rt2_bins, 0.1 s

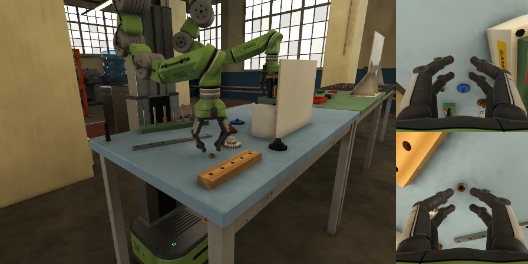R 475 -203 893, -3 2 -100, -64 -77 0, 29, tips 18 -23 147, 18 23 147, -18 23 147, -18 -23 146. L 364 397 1005, 0 0 -100, 92 -38 0, 30, tips 18 23 147, 18 -23 147, -18 -23 147, -18 23 147. Base. Camera 903 -686 1118, -68 68 -27, 71 70 -3

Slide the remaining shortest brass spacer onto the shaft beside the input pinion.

0 128 128 125 128 128 128 196 128 128 128 128 128 128 128 128 128 128 128 128 128 128 128 128 128 128 195 128 128 128 128 128 128 128 128 128 128 128 128 128 128 128
